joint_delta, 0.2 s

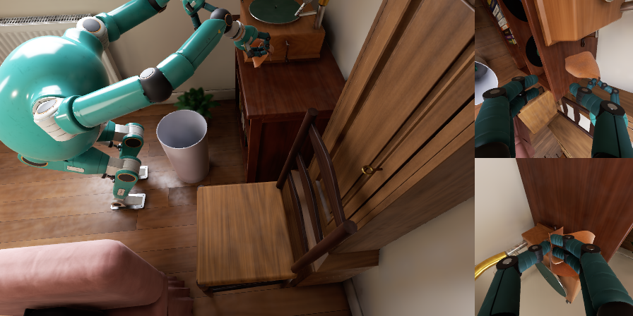R joints 145 35 -83 55 80 -57 -127, 793 66 897, 68 31 -67, -71 3 -71, 0, tips 0 -13 143, 12 2 144, -12 4 145. L joints 109 72 -25 111 -104 98 38, 611 195 915, 61 -21 -76, 71 -27 65, 48, tips 0 33 145, 12 -32 146, -12 -31 146. Torso joints 194. Camera 601 -812 1502, 6 55 -84, 100 -10 0

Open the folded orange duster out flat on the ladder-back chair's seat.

R504517496531491488532500t500517492i500487494m500485492 L484499509512503486518501t500500500i500500500m500500500
